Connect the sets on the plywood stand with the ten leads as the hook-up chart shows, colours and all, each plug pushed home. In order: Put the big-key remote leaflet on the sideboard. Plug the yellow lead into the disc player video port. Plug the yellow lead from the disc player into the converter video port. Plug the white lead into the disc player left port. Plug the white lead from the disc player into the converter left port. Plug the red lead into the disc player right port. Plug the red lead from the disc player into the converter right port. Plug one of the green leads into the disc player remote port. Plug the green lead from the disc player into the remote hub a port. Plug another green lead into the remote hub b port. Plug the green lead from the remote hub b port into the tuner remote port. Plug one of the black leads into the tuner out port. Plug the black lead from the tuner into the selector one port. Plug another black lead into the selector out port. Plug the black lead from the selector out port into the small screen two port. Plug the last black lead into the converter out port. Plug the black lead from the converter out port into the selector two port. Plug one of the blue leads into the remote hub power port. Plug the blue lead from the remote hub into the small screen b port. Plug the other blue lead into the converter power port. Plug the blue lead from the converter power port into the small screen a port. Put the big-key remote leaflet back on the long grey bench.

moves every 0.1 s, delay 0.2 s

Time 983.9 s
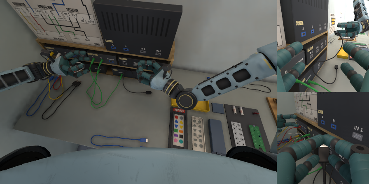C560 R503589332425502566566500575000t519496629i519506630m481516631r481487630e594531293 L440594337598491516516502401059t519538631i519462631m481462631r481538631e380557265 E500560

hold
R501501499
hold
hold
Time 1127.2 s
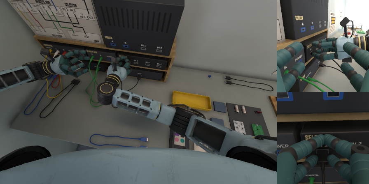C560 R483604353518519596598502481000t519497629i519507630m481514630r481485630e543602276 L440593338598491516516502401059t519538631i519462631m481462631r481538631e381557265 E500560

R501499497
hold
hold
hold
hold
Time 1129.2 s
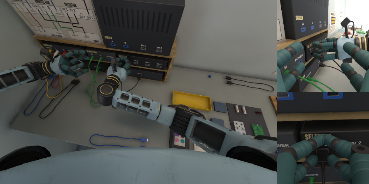C560 R483604352518519596598502481000t519496629i519506630m481514630r481485630e543602275 L440593337598491516516502401059t519538631i519462631m481462631r481538631e380557264 E500560

Rm500508501r500493501
R501499499m500508501r500494501
Rm500504500
Rm500501500r500499500
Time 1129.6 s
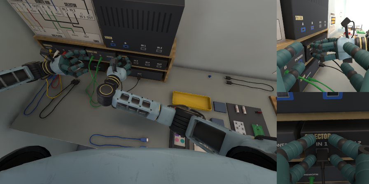C560 R483604352519519596598502481021t519481631i519518630m481520631r481480631e542602275 L440593337598491516516502401059t519538631i519462631m481462631r481538631e380557265 E500560

Rm500499500r500501500
Rr500501500
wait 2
R499496489 L500497498
R497493479t500499500i500501500 L499495498500499501500
R497492469500496500500 L499493498
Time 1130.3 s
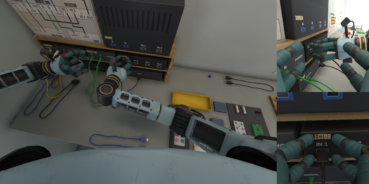C560 R483604352519519596598502481026t519479631i519521631m481522631r481478631e542602275 L440593337598491516516502401059t519538631i519462631m481462631r481538631e380557265 E500560

R499492465500492500500 L498491498500498501500
R505495465500487499500e529511493 L498490497500498502500
R511496467500484499500e540511495 L498489497500497502500
R517498470500481499500 L497489497500497502500
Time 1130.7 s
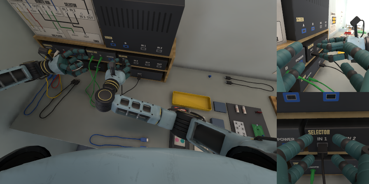C560 R482602344515519597599502484028t519478631i519522631m481522631r481478631e544604272 L439592337598491517517502402059t519538631i519462631m481462631r481538631e380556263 E500560

R521498473500480499500 L497489497
R522499476499479500500 L496489498500498502500
R521501480499479500500 L496489498499498502500
R519502483500479500500 L496489498499497502500
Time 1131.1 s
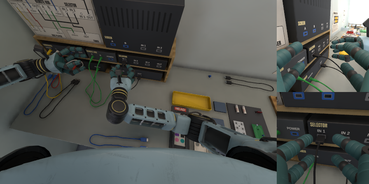C560 R486601334493519598600501507028t519478631i519522631m481522631r481478631e563608270 L438588337598494520520502402059t519538631i519462631m481462631r481538631e378554260 E500560

R518504486500479500500 L495489498
R516506488501479500500e555482497 L495488498500497501500
R514508490500479500500 L495488498500497502500
R514510491500479500500 L496489498
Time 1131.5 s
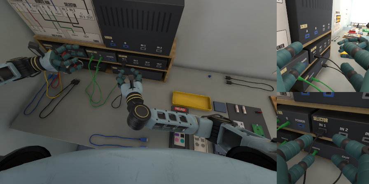C560 R491602330471520594596501530028t519478631i519522631m481522631r481478631e581605268 L436585337597496523523502403059t519538631i519462631m481462631r481538631e376551257 E500560

R514511492500479500500 L496489498500498502500
R515512492500479500500 L496490498500498502500
R516512492500479500500 L497489498500497502500
R517511491500479500500 L497488497
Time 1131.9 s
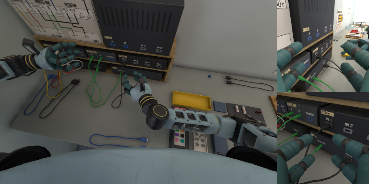C560 R493605327453520586588501548028t519478631i519522631m481522631r481478631e593599267 L434582336597497525525502403059t519538631i519462631m481462631r481538631e376549255 E500560

R517510490500479500500 L497488497500498501500
R518509490500478500500 L498490498500498501500
R517508490500479500500 L498493499
R513505492500485500500 L500495500
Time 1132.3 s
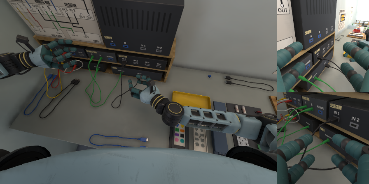C560 R497608325434520573574501567028t519478631i519522631m481522631r481478631e606590264 L433579336596499528528502404059t519538631i519462631m481462631r481538631e375547252 E500560

R508503495
hold
hold
hold
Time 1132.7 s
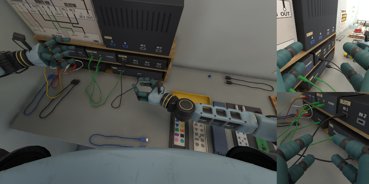C560 R501610322422520560561501579028t519478631i519522631m481522631r481478631e613584261 L432577336596500529529503404059t519538631i519462631m481462631r481538631e374546251 E500560

hold
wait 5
B502496504
B506485516
L503499499 B512471531
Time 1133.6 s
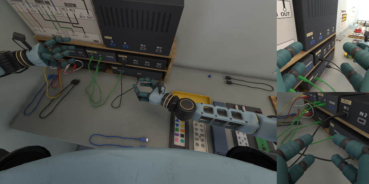C560 R501611322422520559560501580028t519478631i519522631m481522631r481478631e613583260 L432577336596500529529503404059t519538631i519462631m481462631r481538631e375546251 E500560

B517460542
B520455546
B519457544
B514467535
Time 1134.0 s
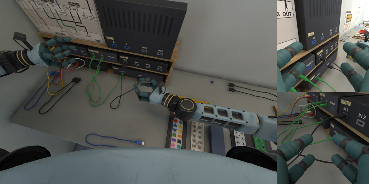C560 R502611322422520559560500580028t519478631i519522631m481522631r481478631e615583261 L434577337596500529529503404059t519538631i519462631m481462631r481538631e376545252 E500560

B508481520
hold
hold
hold
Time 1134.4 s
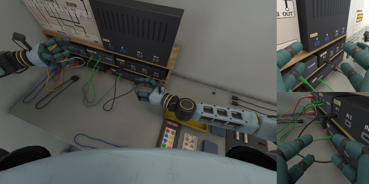C560 R500611322422519559560501580028t519478631i519522631m481522631r481478631e611583259 L432577336596500529529503404059t519538631i519462631m481462631r481538631e372546250 E500560

hold
hold
hold
hold
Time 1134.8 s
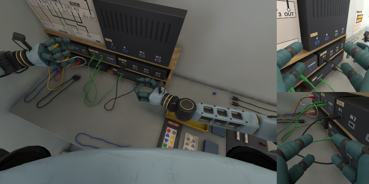C560 R501611322422520559561500580028t519478631i519522631m481522631r481478631e614583261 L433577336596500529529503404059t519538631i519462631m481462631r481538631e375546251 E500560

hold
hold
hold
hold
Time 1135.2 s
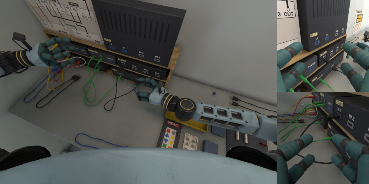C560 R501611322422520559560501580028t519478631i519522631m481522631r481478631e613583260 L433577336596500529529503404059t519538631i519462631m481462631r481538631e375546251 E500560

R508500496500497500500t500501500i500499500m500499500
R516501492500493500500
R526501486500489500500
R534503481500485500500
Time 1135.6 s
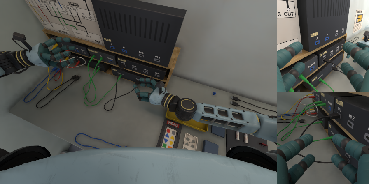C560 R502611321421520558559501581028t519478631i519522631m481521631r481478631e614583260 L433577336596500529529503404059t519538631i519462631m481462631r481538631e375546251 E500560

R540504477499483499500e515495445
R544506474499481497500
R548504474499482497500
R550501475500483499500e510482459
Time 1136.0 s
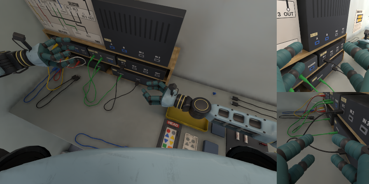C560 R513612315412521542544501590026t519479631i519521631m481521631r481478631e620579244 L433577336596500529529503404059t519538631i519462631m481462631r481538631e374545251 E500560

R552498478500487500500e507481461
R554496481500490500500r500501500e503486460
R557496485500493500500e496495458
R561498489500495500500e489507458
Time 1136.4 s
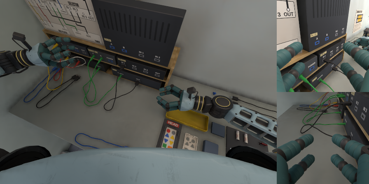C560 R527612308407523529530501595026t519479631i519521631m481521631r481478631e623574234 L433577336596500529529503404059t519538631i519462631m481462631r481538631e374545251 E500560

R563500492500496500500e486513463
R564500494500496499500e486516472
R564500496500496499500
R564499497t500501500e491512491
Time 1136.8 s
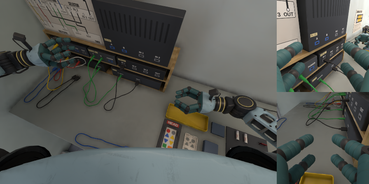C560 R545612305405523523524501597026t519479631i519521631m481521631r481479631e621574221 L433577336596500529529503404059t519538631i519462631m481462631r481538631e374545252 E500560

R562499497e493510494
R561498496500500500500
R560498494500502499500
R561498493500503499500e496506497
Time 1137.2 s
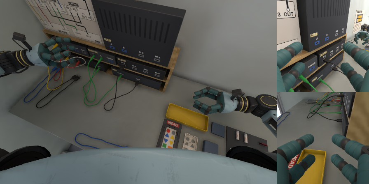C560 R565611304405524520521501598026t519480631i519521631m481521631r481479631e618578216 L432577336596500529529503404059t519538631i519462631m481462631r481538631e374545252 E500560

R561499493500504499500e496507500
R561499494500504499500i500499500
R560499495499504499500
R559498497499504499500
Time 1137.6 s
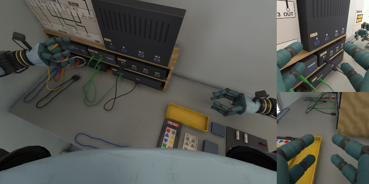C560 R585611302406525523524501597025t519480631i519521631m481521631r481479631e616579215 L432577336596500529529503404059t519538631i519462631m481462631r481538631e374545252 E500560

R558498498499504499500
R558498500500505499500e511490519
R558497502500508498500e511488520
R559497503500510497500
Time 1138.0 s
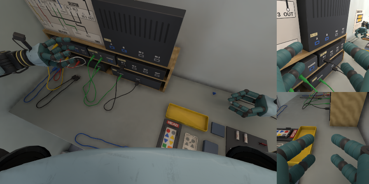C560 R606611302408527528529502596024t519480631i519520631m481521631r481479631e619578220 L432577336596500529529503404059t519538631i519462631m481462631r481538631e374545252 E500560

R559496505499512497500
R560497507499514497500
R553497507499513497500
R544497506499511497500
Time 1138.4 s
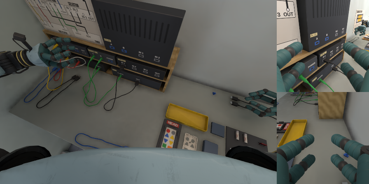C560 R623610303411529536538502592024t519480631i519520631m481521631r481479631e621576225 L432577336596500529529503404059t519538631i519462631m481462631r481538631e374545252 E500560

R529497504499508497500
R516498502
hold
hold
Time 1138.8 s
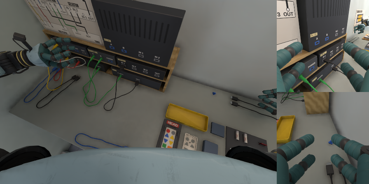C560 R636610305416532545548502588024t519480631i519520631m481521631r481479631e623573232 L432577336596500529529503404059t519538631i519462631m481462631r481538631e374545252 E500560

hold
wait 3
R498500499
hold
hold
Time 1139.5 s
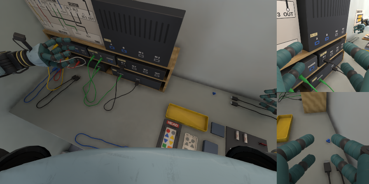C560 R638610306417532546549501587024t519480631i519520631m481521631r481479631e623573233 L432577336596500529529503404059t519538631i519462631m481462631r481538631e374545252 E500560

hold
hold
R499502499e501501500 L499503499e500505499
R499509499e501507500 L499509499e500512499
R499518499e501516500 L499518499e500520500
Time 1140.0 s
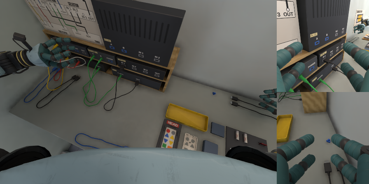C560 R637610306417532546549501587024t519480631i519520631m481521631r481479631e623573232 L432577336596500529529503404059t519538631i519462631m481462631r481538631e374545252 E500560

R499527500e500524502 L500527499e500524502
R500530500e500528503 L500531499e501526503
R500531499e500530503 L500532499e501528502
R500529499e500529502 L499529499e500528501
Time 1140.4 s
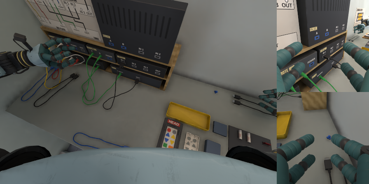C560 R637611306417532546549501587024t519480631i519520631m481521631r481479631e623571233 L432578336596500529529503404059t519538631i519462631m481462631r481538631e374545252 E500560

R499527499e500527501 L499527499e500527500
R499525499e500525500 L499525499e500525500
R499520499e501523498 L499520499e500525498
Re501517497 L500512499e499519497
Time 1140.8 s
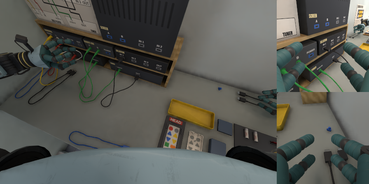C560 R637612306417532546549501587024t519480631i519520631m481521631r481479631e623572233 L432579336596500529529503404059t519538631i519462631m481462631r481538631e374545252 E500560

hold
hold
hold
hold
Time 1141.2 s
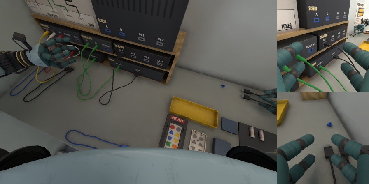C560 R637610306417532546549502587024t519480631i519520631m481521631r481479631e623572232 L432577336596500529529503404059t519538631i519462631m481462631r481538631e374545251 E500560

R500500500
R500500502501499500500
R500501504501498500500
R500502505500497500500
R500503505500497500500
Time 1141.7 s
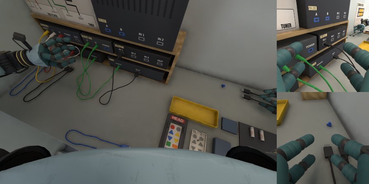C560 R637610306417532546549501587024t519480631i519520631m481521631r481479631e623572233 L433577336596500529529503404059t519538631i519462631m481462631r481538631e374546252 E500560

R500503506500497500500t500501500m500499500r500501500
R499503506500497500500
R499503506500497500500
R499504506500497500500
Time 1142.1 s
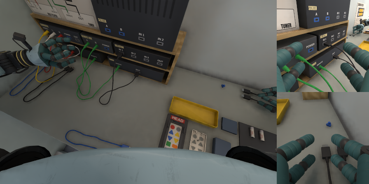C560 R637611308415532543546501589024t519480631i519520631m481520631r481480631e623572238 L433577336596500529529503404059t519538631i519462631m481462631r481538631e374546251 E500560

R498504506501496500500
R498505505500496500500
R497505504500496500500
R497506503
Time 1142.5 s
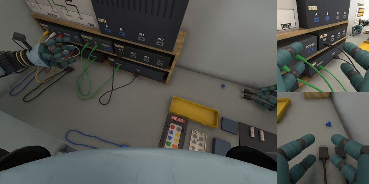C560 R637612310414531540542501591024t519481631i519520631m481520631r481480631e622574244 L433577336596500529529503404059t519538631i519462631m481462631r481538631e374546251 E500560

R497507501
R497506501500499499500
R497506501
R496505501
